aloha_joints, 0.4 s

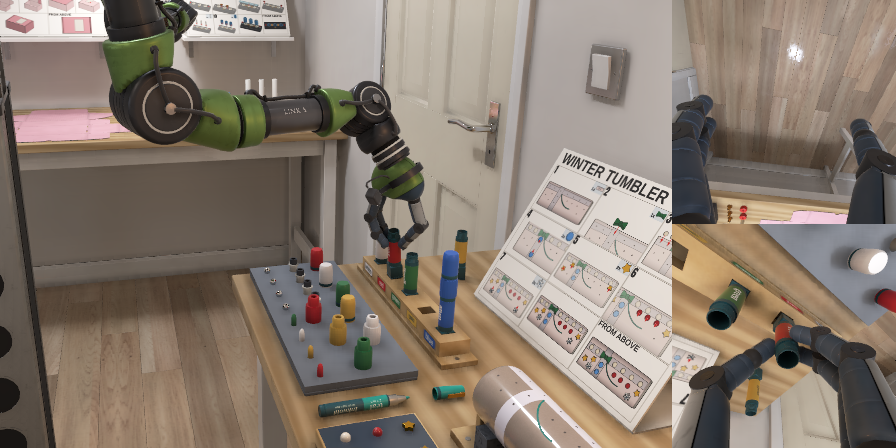R joints -12 3 87 -30 -68 -106, 534 -154 94, 8 16 -98, -62 78 7, 13, tips 0 -15 144, 12 14 146, -12 16 146. L joints 65 31 64 -38 -110 -74, 253 741 198, 0 0 -100, -100 0 0, 126, tips 0 75 145, 12 -74 147, -12 -74 147. Torso joints 802. Base. Camera 22 -1178 519, 34 88 -33, 93 -36 2
[1.134, 0.550, 1.116, -0.669, -1.922, -1.289, 1.00, 0.000, 0.075, 0.145, 0.012, -0.074, 0.147, -0.012, -0.074, 0.147, -0.215, 0.051, 1.525, -0.530, -1.194, -1.857, 0.10, 0.000, -0.015, 0.144, 0.012, 0.014, 0.146, -0.012, 0.016, 0.146, 0.802, 0.000, 0.000, 0.000]

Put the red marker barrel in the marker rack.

[1.132, 0.551, 1.114, -0.669, -1.922, -1.287, 1.00, 0.000, 0.075, 0.145, 0.012, -0.074, 0.147, -0.012, -0.074, 0.147, -0.248, 0.119, 1.442, -0.577, -1.271, -1.866, 0.00, 0.000, -0.003, 0.139, 0.012, 0.003, 0.142, -0.012, 0.005, 0.142, 0.802, 0.000, 0.000, 0.000]
